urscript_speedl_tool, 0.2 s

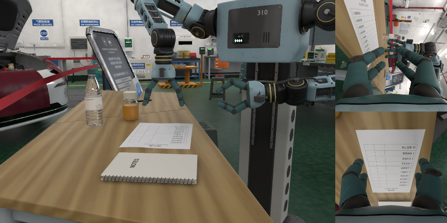R -16 174 1010, 0 100 1, 99 1 -11, 112, tips 19 -66 131, 19 66 131, -19 66 131, -19 -66 131. L 170 143 905, -96 11 24, -11 -99 0, 27, tips 19 22 130, 19 -21 130, -19 -21 130, -19 21 130. Camera 276, 0 20 98, 100 1 0

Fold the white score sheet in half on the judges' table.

speedl(in_tool([0.002, 0.000, 0.000, 0.00, 0.00, 0.00]), a=5) # right
rq_move(0) # right
set_thumb([0.000, 0.000, 0.000]) # right
set_index([0.000, 0.000, 0.000]) # right
set_middle([0.000, 0.000, 0.000]) # right
set_ring([0.000, 0.000, 0.000]) # right
speedl(in_tool([-0.106, -0.108, 0.020, 0.29, 0.61, -0.05]), a=5) # left
rq_move(187) # left
set_thumb([0.000, 0.025, 0.008]) # left
set_index([0.000, -0.044, 0.012]) # left
set_middle([0.000, -0.044, 0.012]) # left
set_ring([0.000, 0.044, 0.012]) # left
